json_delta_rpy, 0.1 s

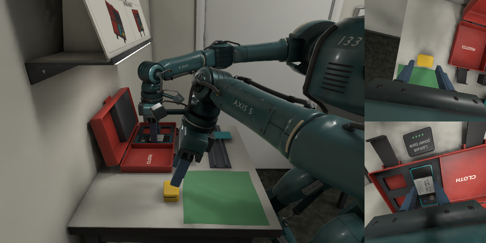R 587 -63 27, 0 0 -100, 0 100 0, 43. L 503 184 69, 34 0 -94, 0 -100 0, 54. Base. Camera 479 592 378, 2 -91 -42, -100 -2 -1

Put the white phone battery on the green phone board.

{"right": {"position": {"x": 0.0, "y": 0.0, "z": -1.0}, "grip": 0.34}}
